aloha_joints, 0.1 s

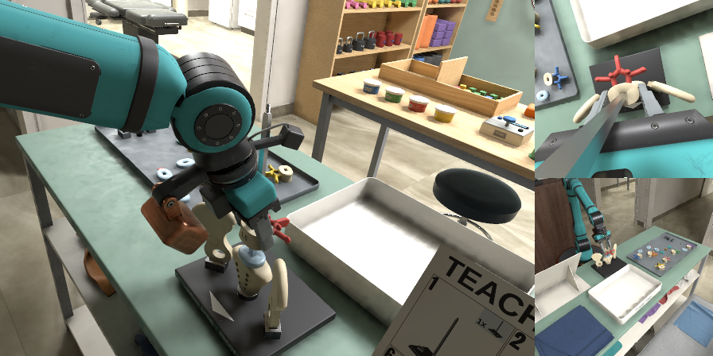R joints 13 -9 116 8 51 164, 623 -102 910, 39 3 -92, -1 -100 -3, 50. Camera 337 -446 1268, 56 65 -52, 79 -60 10
[0.221, -0.164, 2.030, 0.142, 0.895, 2.864, 0.45]

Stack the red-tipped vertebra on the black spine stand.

[0.221, -0.155, 2.069, 0.153, 0.851, 2.853, 0.36]
